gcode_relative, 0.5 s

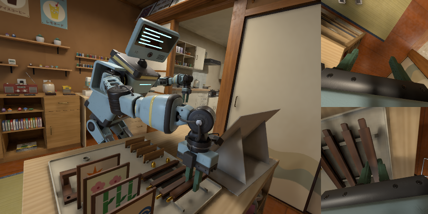R 628 -519 50, 0 0 -100, 90 -44 0, 17. L 387 405 167, 0 -7 -100, 17 98 -7, 80. Base. Camera 659 -931 360, -35 92 -19, 92 37 9

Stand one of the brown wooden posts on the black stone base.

T1 G91 G1 X-25.5 Y54.7 Z74.3 A3.1 B-2.5 C33.4 S0.0
T2 G91 G1 X22.5 Y-113.4 Z34.9 A-10.1 B-13.4 C-40.5 S37.8
